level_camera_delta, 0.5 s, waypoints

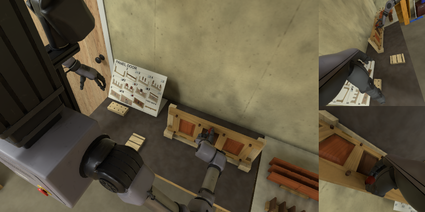R 301 908 627, 45 1 89, -21 97 9, 22, tips 15 28 124, 22 64 125, 5 65 125, -11 40 61, -27 38 56. L -344 767 813, -1 100 0, -100 -1 -6, 96, tips 15 12 123, 26 -105 124, 5 -106 125, -16 -106 122, -40 -102 103. Base. Camera 1141, 2 74 67, 100 -2 0

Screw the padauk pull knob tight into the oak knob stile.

R499502500545502589484t504535485i499483494m500482492r500501496l500501497 L500500500 B500500500
